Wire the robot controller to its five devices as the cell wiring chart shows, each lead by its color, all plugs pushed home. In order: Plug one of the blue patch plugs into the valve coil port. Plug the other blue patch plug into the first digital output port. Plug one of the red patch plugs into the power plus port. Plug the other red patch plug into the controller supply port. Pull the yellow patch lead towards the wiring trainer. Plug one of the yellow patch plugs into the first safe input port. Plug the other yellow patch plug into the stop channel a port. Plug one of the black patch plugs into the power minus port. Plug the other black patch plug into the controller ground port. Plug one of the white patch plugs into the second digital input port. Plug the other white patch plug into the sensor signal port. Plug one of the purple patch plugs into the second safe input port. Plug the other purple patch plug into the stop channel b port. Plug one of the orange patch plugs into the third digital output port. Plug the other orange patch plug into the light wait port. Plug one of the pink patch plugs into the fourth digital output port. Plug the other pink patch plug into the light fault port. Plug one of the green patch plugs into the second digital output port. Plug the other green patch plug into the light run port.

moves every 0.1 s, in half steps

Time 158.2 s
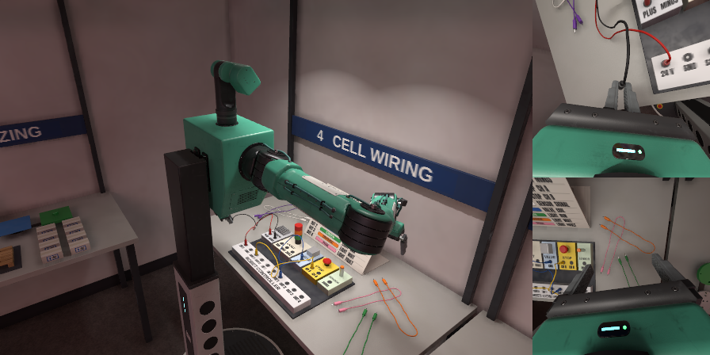C525 R606691515524594525572500431110e553612422 L453737633532586539518535408011e408661696

L547486384488482436500e498608424
L553486386483478443500
L564490401476472460500
L575498425474470478500e541578431
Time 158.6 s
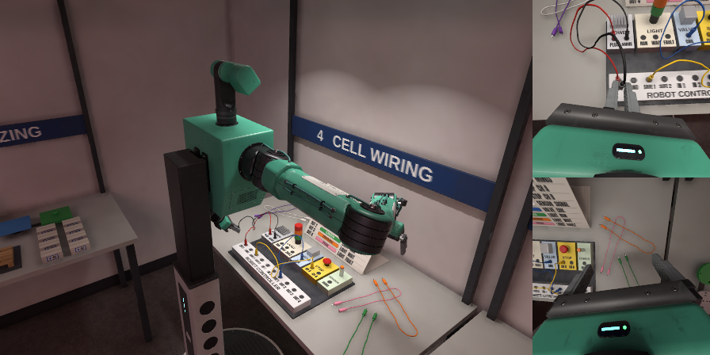C525 R605691515524594525572500431110e553612422 L465735609558573537544510411011e410684678

L558530471478476493500e533540465
L528560512486484503500e514506497
L507572522495492504500e502496504
L495562511499498502500e501500498
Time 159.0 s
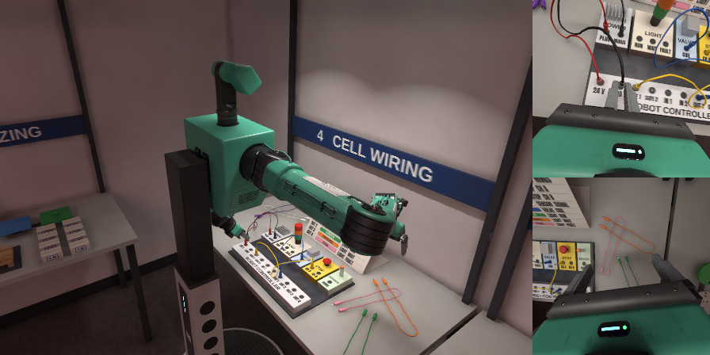C525 R606691515524594525572500431110e553612422 L474745607554576537556500417011e414689674

L498540503
L505522503
L512512508
L514510512
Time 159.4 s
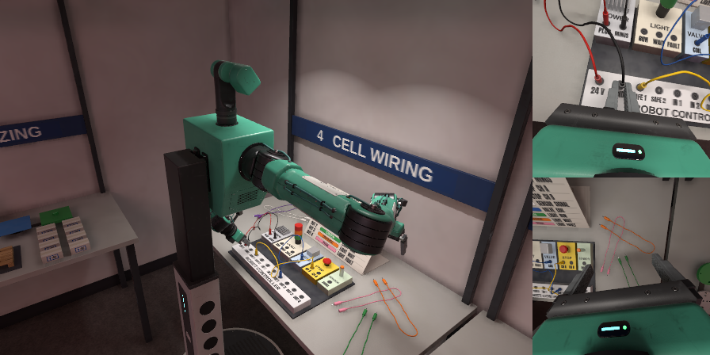C525 R606691515524594525572500431110e553612422 L475752608554576537556500417011e415689674

L512508511
L507506507
L502504504
hold
